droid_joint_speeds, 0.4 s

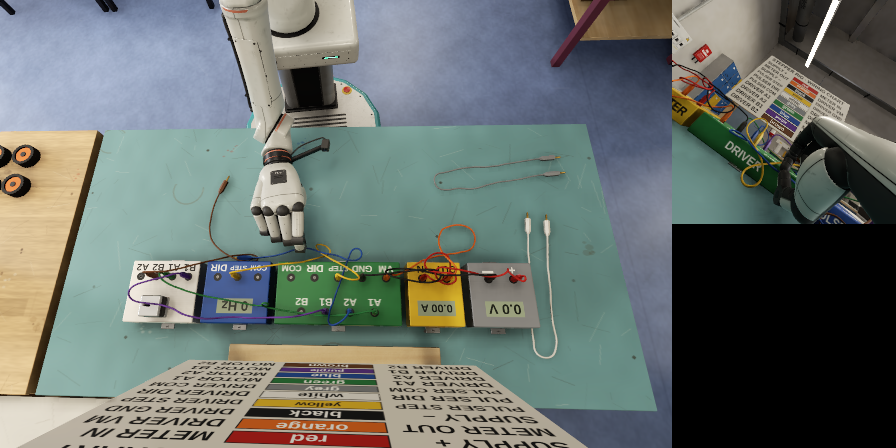R joints 6 39 126 16 -89 29, 739 4 42, 79 6 -61, 61 5 79, 0, tips 24 58 155, 26 75 158, 10 64 89, -14 60 80, -31 59 72. Torso joints 495. Base. Camera 933 100 774, -32 -2 -95, 8 100 -5

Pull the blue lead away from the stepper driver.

[-0.03, -0.05, 0.08, 0.04, -0.04, 0.00, 1.00, 0.000, 0.000, 0.000, 0.000, 0.000, 0.000, 0.000, 0.000, 0.000, 0.000, 0.000, 0.000, 0.000, 0.000, 0.000, 0.000, 0.000, 0.000, 0.000]
